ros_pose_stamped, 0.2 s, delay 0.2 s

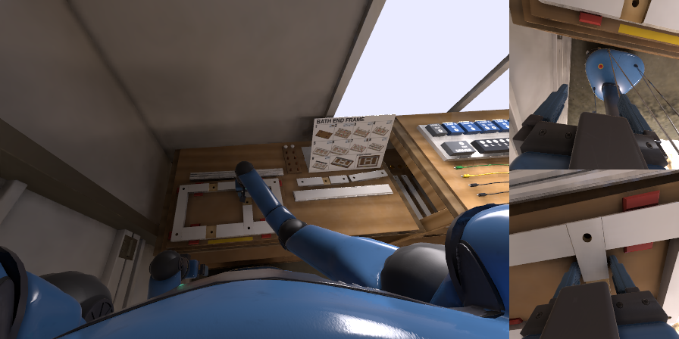R 515 5 841, 0 -1 -100, 2 -100 1, 56. L 174 220 924, 0 0 -100, 0 -100 0, 94. Base. Head -4 56. Camera 101 -5 1682, 56 -4 -83, -7 -100 0
right_pose: {position: {x: 0.5148, y: 0.0052, z: 0.8412}, orientation: {x: 1.000, y: 0.008, z: -0.002, w: 0.003}}
right_gripper: {position: 0.0565}
left_pose: {position: {x: 0.1744, y: 0.2197, z: 0.9243}, orientation: {x: 1.000, y: 0.001, z: 0.001, w: 0.001}}
left_gripper: {position: 0.0940}
base: {forward: 0.0000, left: 0.0000, turn_left: 0.000}
head: {pan: -0.073, tilt: 0.978}

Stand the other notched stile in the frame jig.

right_pose: {position: {x: 0.5186, y: -0.0167, z: 0.8797}, orientation: {x: 0.999, y: 0.053, z: 0.011, w: -0.001}}
left_pose: {position: {x: 0.1744, y: 0.2196, z: 0.9244}, orientation: {x: 1.000, y: 0.001, z: 0.001, w: 0.001}}
base: {forward: -0.0001, left: 0.0001, turn_left: 0.000}
